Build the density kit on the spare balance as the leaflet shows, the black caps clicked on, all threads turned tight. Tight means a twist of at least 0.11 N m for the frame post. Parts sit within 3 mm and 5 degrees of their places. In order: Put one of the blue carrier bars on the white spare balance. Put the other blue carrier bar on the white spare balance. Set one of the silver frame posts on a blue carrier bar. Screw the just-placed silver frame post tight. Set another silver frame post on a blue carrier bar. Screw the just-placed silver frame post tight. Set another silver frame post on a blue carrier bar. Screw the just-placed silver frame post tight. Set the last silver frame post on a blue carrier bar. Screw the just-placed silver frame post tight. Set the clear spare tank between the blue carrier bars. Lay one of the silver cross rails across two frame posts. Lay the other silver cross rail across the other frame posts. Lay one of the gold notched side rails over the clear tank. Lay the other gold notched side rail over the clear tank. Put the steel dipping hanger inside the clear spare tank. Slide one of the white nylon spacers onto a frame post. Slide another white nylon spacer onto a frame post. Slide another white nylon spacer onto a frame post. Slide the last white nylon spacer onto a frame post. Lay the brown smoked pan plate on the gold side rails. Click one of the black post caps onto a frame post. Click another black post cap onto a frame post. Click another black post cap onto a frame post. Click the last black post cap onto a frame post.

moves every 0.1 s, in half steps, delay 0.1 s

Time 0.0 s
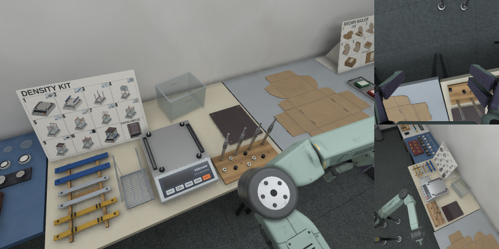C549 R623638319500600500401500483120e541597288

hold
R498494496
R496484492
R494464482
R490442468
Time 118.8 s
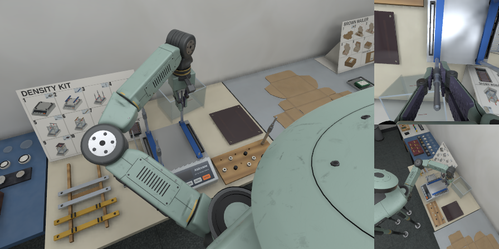C549 R496633389501600500403500476013e453600316

R500500500500602500510e500500500
R498500499500518500509e504472485
R500500500500432500500
R500500500500390500500
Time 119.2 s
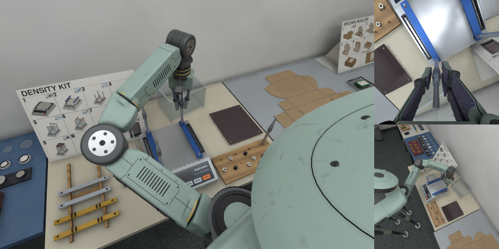C549 R496633389500600499400500503023e453598315

R499500502500382500500e511456480
R500500500500384500500e509468486
R500498500500384500500e504488493
R500500500500384500500e500502500
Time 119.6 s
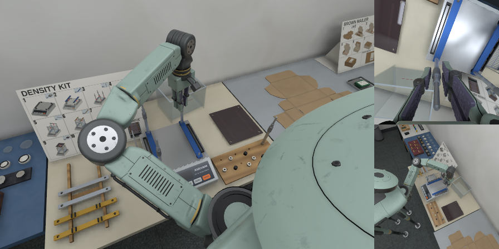C549 R496633389500600500443500418023e455590311

R500500500500384500500e500500500
R500500500500384500500e499504502
R500500500500384500500e499502502
R500500500498382499500e499502502
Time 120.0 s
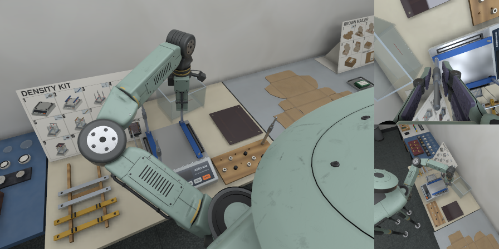C549 R496633389500600500527500404023e455591311

R500500500499382502500e503494500
R500500500499384502500e503496500
R500500500500384500500e499504502
R500500500500384500500e498500499
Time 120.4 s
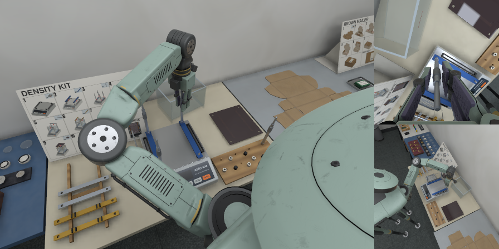C549 R496633389500600500587500450023e455590311

R500500500500382500500e499502502
R500500500500384500500e500500500
R500500500500384500500e500502500
R500500500499382502500e500502503
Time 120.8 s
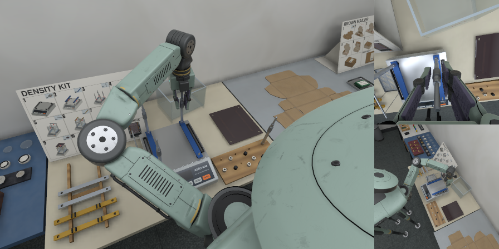C549 R496633389501600500594500535023e455591311

R500500500497382500500e502500501
R500500500500382500500e501496498
R500500500500384500500e500496497
R500500500500382500500e499502502
